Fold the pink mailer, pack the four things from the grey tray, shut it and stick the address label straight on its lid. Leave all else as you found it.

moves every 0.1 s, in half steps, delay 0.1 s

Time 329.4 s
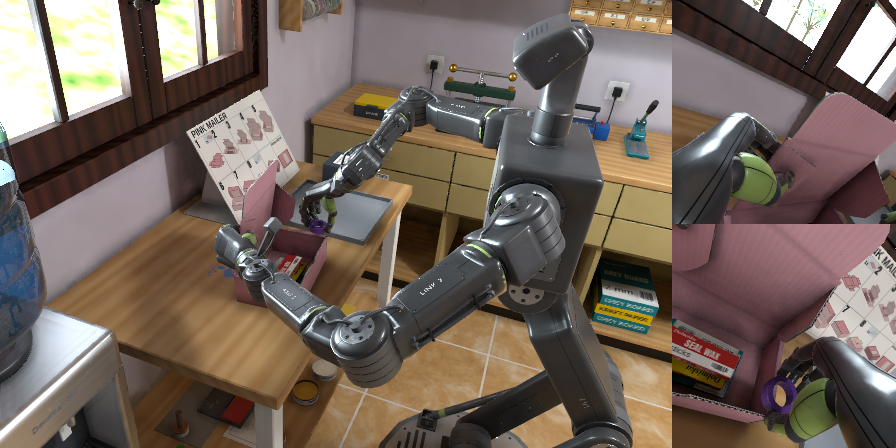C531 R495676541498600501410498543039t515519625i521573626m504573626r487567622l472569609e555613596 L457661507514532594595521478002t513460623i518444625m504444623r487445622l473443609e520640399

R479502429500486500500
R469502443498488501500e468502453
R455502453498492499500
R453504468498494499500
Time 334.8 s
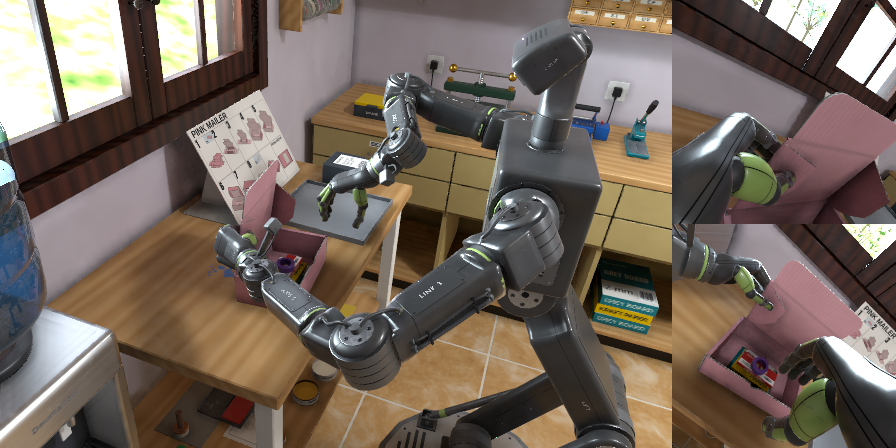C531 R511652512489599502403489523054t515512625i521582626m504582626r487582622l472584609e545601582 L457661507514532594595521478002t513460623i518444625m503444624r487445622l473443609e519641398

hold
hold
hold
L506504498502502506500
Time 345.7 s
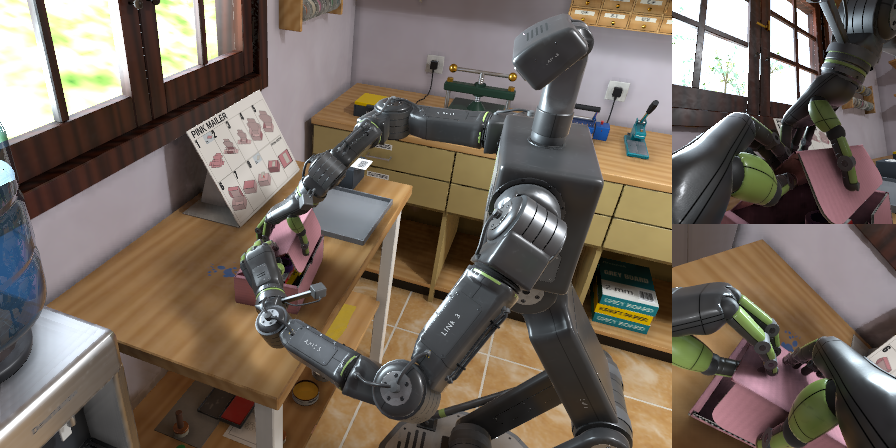C531 R478673511507600496403508522088t514497625i520598626m504602626r487599622l472598605e540614572 L473670502507534594554578468002t513464624i521448624m504448623r488449620l472438608e538666402

hold
R503514503501500498500 L502496501t508466483m501504497
R503516503502500499500
R501516504 L504498501499502502500
R500516506 L504498501499502504500
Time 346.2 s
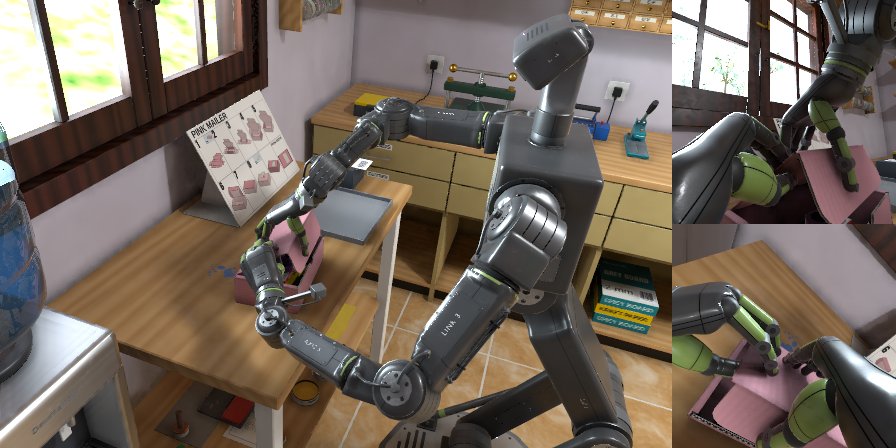C531 R478674511506600497403506522088t515497625i521598626m504602626r487599622l472598605e540614572 L473670502507534594553578468002t514464624i521448624m505447623r488448620l472438608e538666402

R499516504 L504498501499500504500
R501516504 L506498500499500504500
R503516503 L506500500499500504500
R503516503499500498500 L506502500499502504500
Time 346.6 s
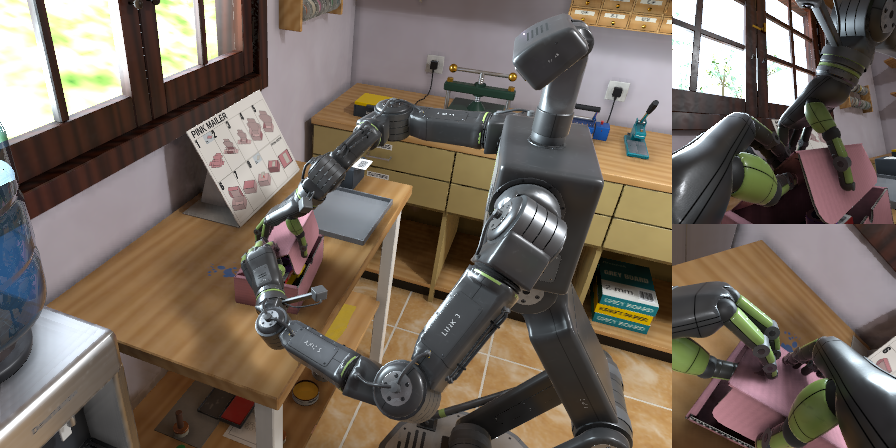C531 R477675511506600497403506522089t515496625i521598626m504602626r487599622l472598605e540614572 L474671502506534594550580467002t514464624i521447624m505447623r488448620l472438608e538666403

Rt500510501i500499500m500498500r500499500
R503514503
Rt500512501i500498500m500498500 L504498501500500500500
Rt500513501i500497500m500497500r500499500l500499501
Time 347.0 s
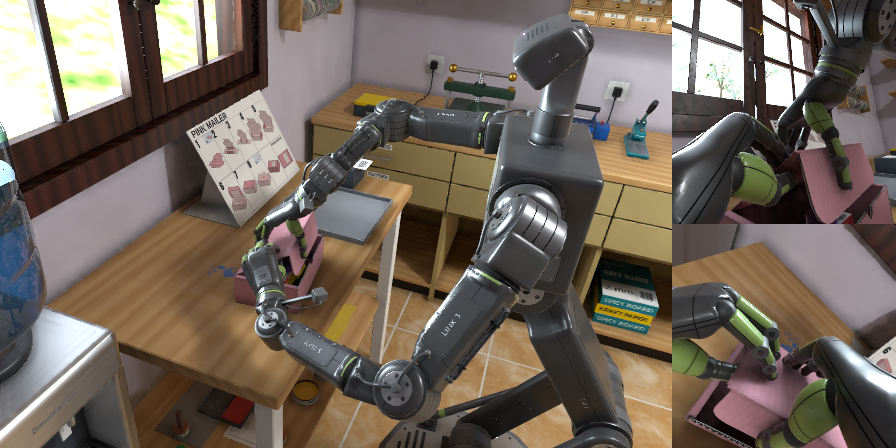C531 R477675511504600497402505522086t515498625i521598627m504601625r487598622l472598605e540615572 L474671502506535594549581467002t514464624i521447625m505447623r488448620l472438608e538666403

Rt501514501i500497501
Rt501515501i500496501m500496500r500498500
Rt501515501i500495501
Rt501516501i500493501l500501500
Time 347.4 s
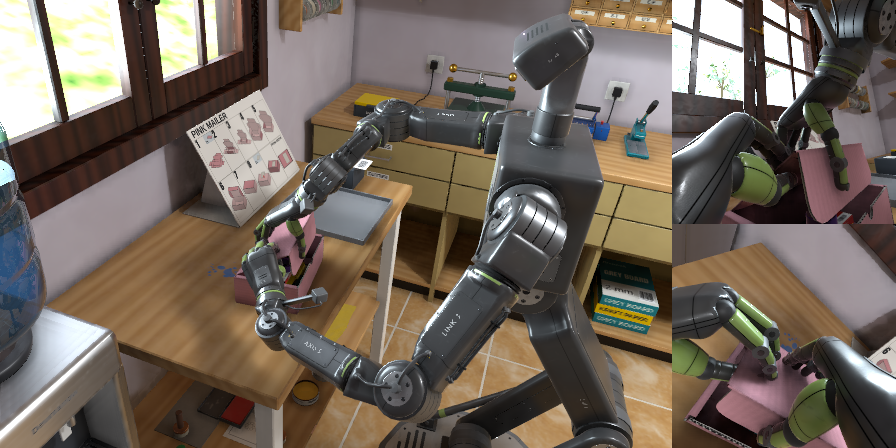C531 R477675511504600497402504522083t515501625i520598627m504600625r487596622l473596607e540615572 L474671502506534594549581467002t514464624i521447625m505447623r488448621l472438608e538667403

R505514503501500496500t501517500m500495500 L504500501499500502500
R507514504t501519500i500491501 L506502500499500504500
R509518504500502500500t501520500m500494501 L508506500498502507500
R509520504501502504500t501521500i500489502m500492501r500498500l500499500e500504500 L509508502498502509500
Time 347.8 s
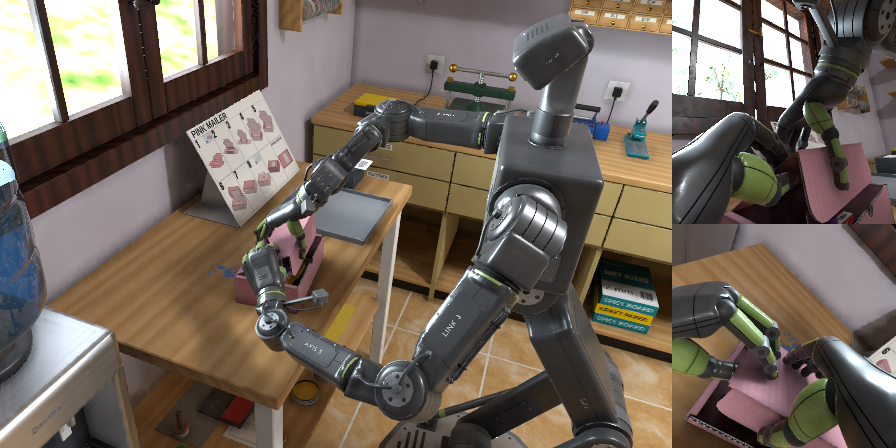C531 R477675511503600497402503521082t515502625i520598626m504601625r487596622l473597606e540615573 L474672502505534594547582467002t514464624i521447625m505447623r488448621l472438608e539667403

R509522504502500508500t501522500i500488502 L511508501499502511500
R511522501502500508500t501524499 L511510501497500511500
R511520501502502506500 L509508502496500509500t509467484r501503499
R511518501501502504500t501526499i500486502m500491501 L509506502
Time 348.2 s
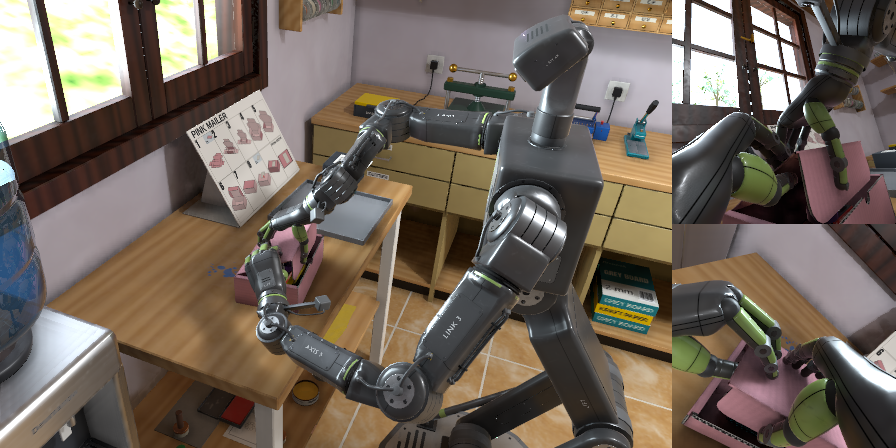C531 R478678511493600499403493522082t515503625i521598626m504601625r487596622l473595606e540616574 L475674502503536593540585466002t514464624i521447625m505447623r488448621l472438608e539668404

R509516502501500502500t502527499 L507506502499502502500
R507516504t502519499i500488501m500491500r500497500 L507502502499502502500
Rt501513500i500492501m500493500r500498500 L505500503
Rt501510500i500493501m500494500
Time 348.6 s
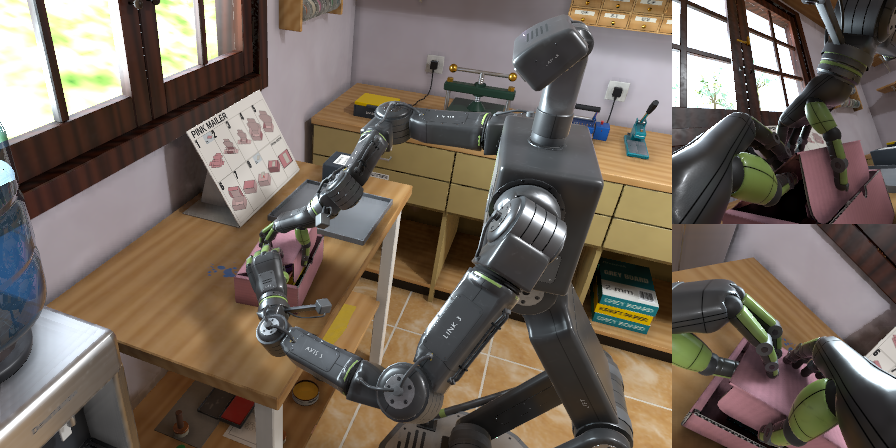C531 R479679510489599500403489521081t515504625i521599626m504601625r487595622l473595606e541617574 L476675502503536593538586466002t515464624i521447625m505447623r488448621l472438608e540669404

Rt501508500i500494501
Rt501510500
Rt501513500i500491501m500493501l500499501 Lt506472488i499511495m500504498
Rt501514500i500490501m500492501r500498500 Lt502489497i499504499m500501500r500501500
Rt500508500i500494501m500494501 Lt500501500i500499500m500499500r500499500l500499500
Rt500507500 Lt500502500i500497500m500497500r500497500l500497500
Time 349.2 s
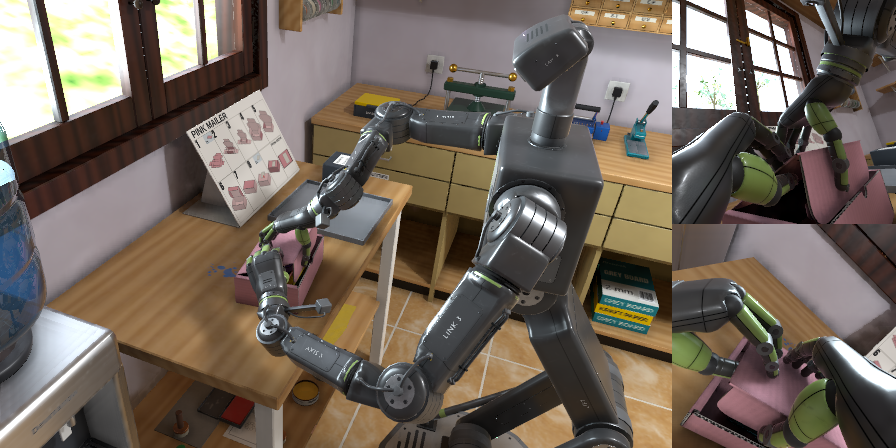C531 R479679511489599500403489521082t515503625i521599625m504601624r487595621l473595607e541617574 L476674502503536593538586466004t514465625i521447625m505447623r488448621l472438608e540669404

R505510503t500508500 Lt501503499i501494500m500495500r500496500l500495500
Rt500507500 L502502501t502510499i500486500m500488501r500487500l500489501
Rt500505501i500495501m500495501 Lt502509499i500488501m500489502l500493501
Rt500503501i500496501 Lt502507499m499492502r500490501l500498500
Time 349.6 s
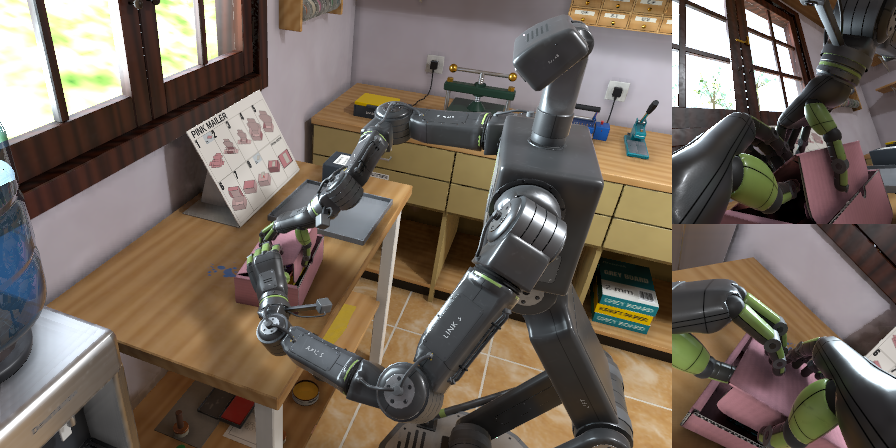C531 R479679511489599501403489521083t515502624i521599625m504601624r487595621l473595607e541617574 L476674502503536593538586465022t514474624i521437625m505438623r488439621l472429609e539669404

Rt500502500i500497501m500496501 Lm499496501r499494501
Rt500507500i500495501m500495501 Lt502500500i500499500l500501500
Rt500513500i500492501m500493501r500497500 Lt501498500
Rt501520500i500489502m500491501 L501498498t501496500
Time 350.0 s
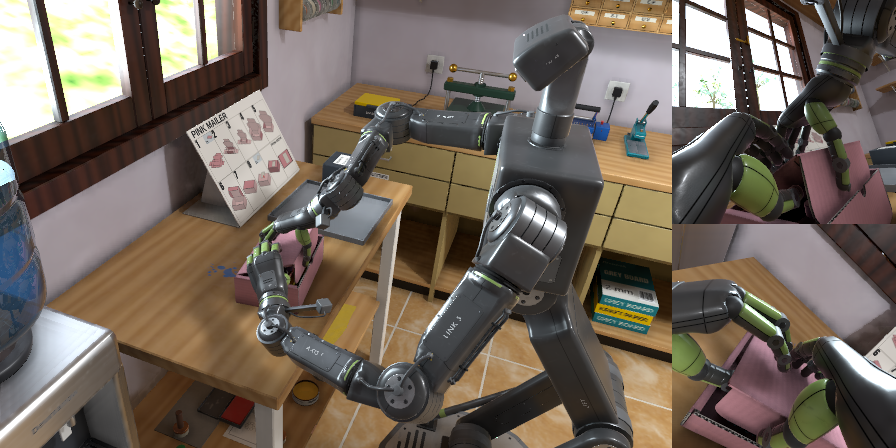C531 R479679511489599501403489521085t515500624i521599625m504601624r487595621l473595607e541617574 L476675502503536593538586465033t515480624i521432625m504432625r487431622l472429609e540669404

Rt501516501i500490502m500492501 L500498494t501495500
Rt500512500i500492501l500499501 L498498486
Rt500508500i500494501m500493501 L495498476t501495500
Rt500507500 L493496469
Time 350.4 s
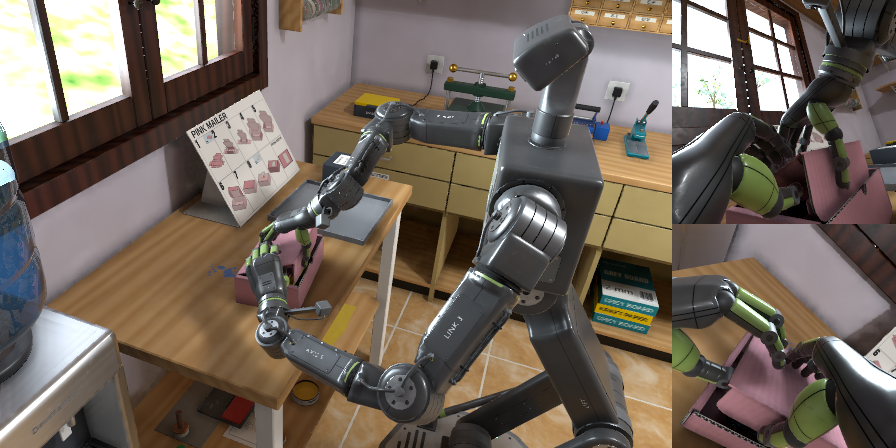C531 R479679511489599500403489521082t515503625i521599625m504601624r487595621l473593608e541617574 L476675499503536593538586465030t516477624i521432625m504432625r487431622l472429609e540668403

Rt500506500i500495501m500494501 L493496462t500496500
Rt500504501i500496501m500495501 L493494456
Rt500503501 L496490449t499500500
Rt500503500i500497501 L493482440t499502500
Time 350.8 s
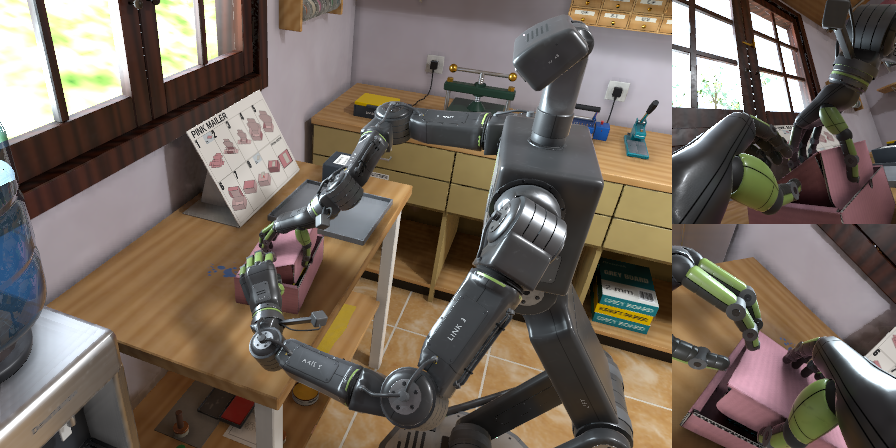C531 R479679511489599501403489521084t515501625i521599625m504601624r487594621l473593608e541617574 L474674490503536593538586465026t516473624i521432625m504432625r487431622l472429609e540666399

Rt500508500i500495501m500494501 L492478431
Rt500515500i500491501m500493501r500497501 L492482438
Rt501522500i500488502m500491501r500496501 L495486454
Rt501517500i500490501r500497501 L497490476
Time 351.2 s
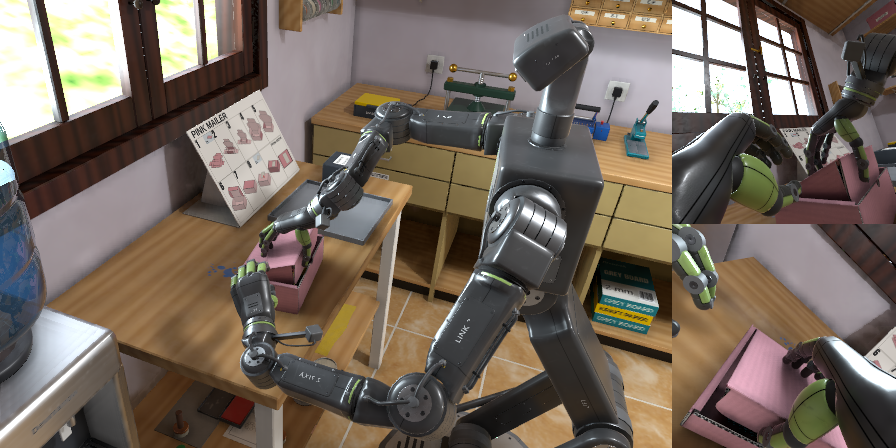C531 R479679511489599501403489521082t515502624i521598625m504601625r487594621l473593608e541617574 L472671476503536593538586465028t515475624i521432625m504432625r487431622l472429609e542662392

Rt500512500i500493501m500493501r500498500
Rt500508501i500494501m500494501r500499500 L500498500
Rt500506501i500496501
Rt500505501m499495501
Rt500502501i500497501m499496501r500500501l499502500
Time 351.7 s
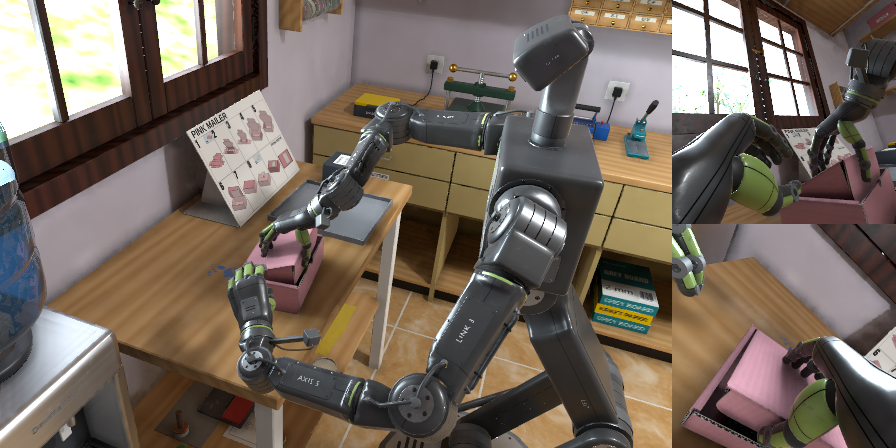C531 R479679511489599501403489521082t515502625i521598625m505601625r488594621l473593608e541617574 L471670474503536593538586465028t515475624i521432625m504432625r487431622l472429609e542660390

Rt500496501i500500501m500498501r500503500l499505498
Rt500493499i500502500m500500501r500505500l500506497
R503506503499500496500t500495499r500506500l500506497
R502500501502502499500
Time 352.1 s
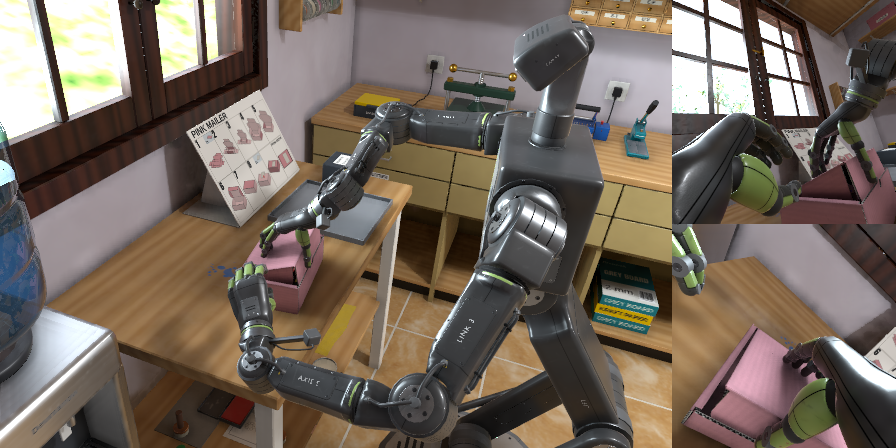C531 R479679510489599500403490521091t515494625i521600626m504602625r487597622l472597606e541617574 L472670474503536593538586465028t515475624i521432625m504432625r487431622l472429609e542660390

R508492498503502503500
R523482493m499498500
R540474493
R550474492500500500500
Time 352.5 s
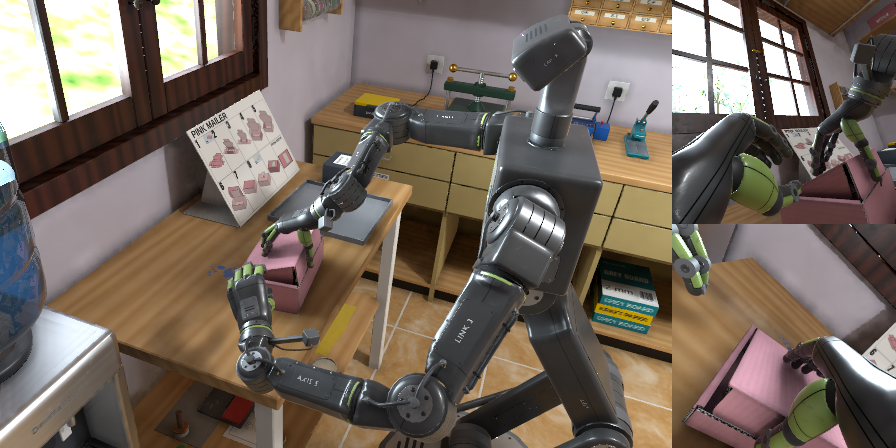C531 R481678510488599502403488522094t515492624i521601625m504601625r487601622l473599605e540617574 L471670474503536593538586465028t515475624i521432625m504432625r487431622l472429609e542660390

R550478492e501486502
R541488492m500501500 Le502506506
R532500495
R526516497
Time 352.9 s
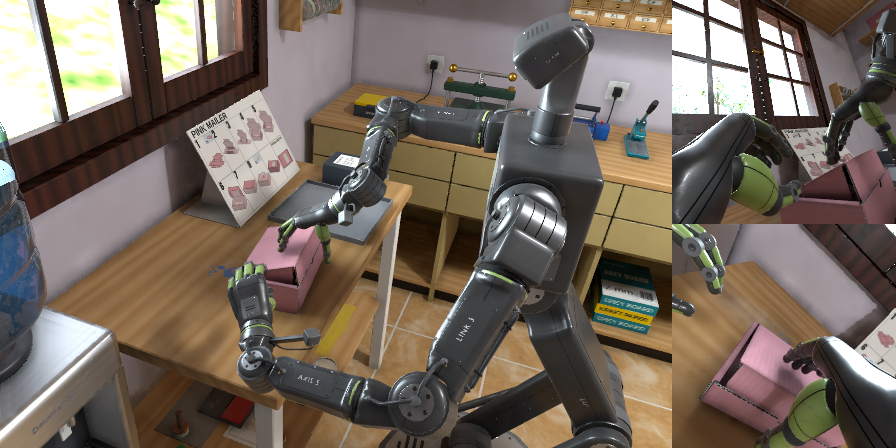C531 R491674508487599502403487522093t515492624i521601625m504600625r487601622l473600605e541614575 L471670474503536593538586465028t515475624i521432625m504432625r487431622l472429609e542660390

R520524496
R518534497m500498500e498516492
R514532498m501497500
R508518500m501496500
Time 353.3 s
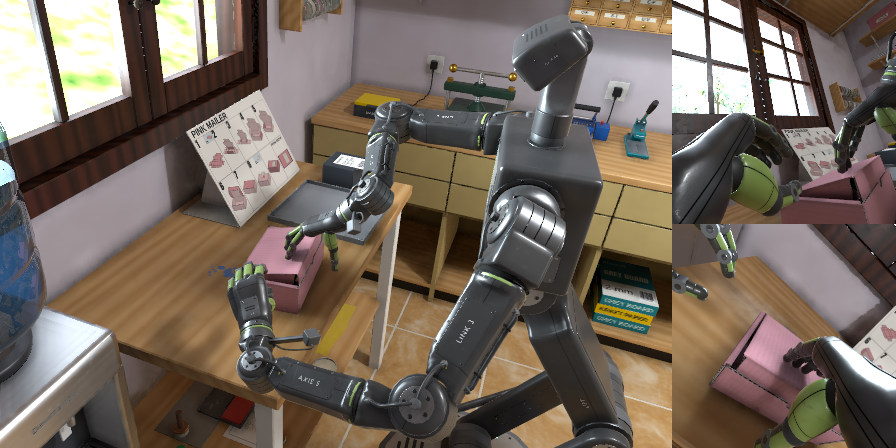C531 R495679507488599502403487522095t515492624i521602625m504603625r487601622l473600605e541617574 L471670474503536593538586465028t515475624i521432625m504432625r487431622l472429609e542661390

hold
R502502501m500496501
hold
hold
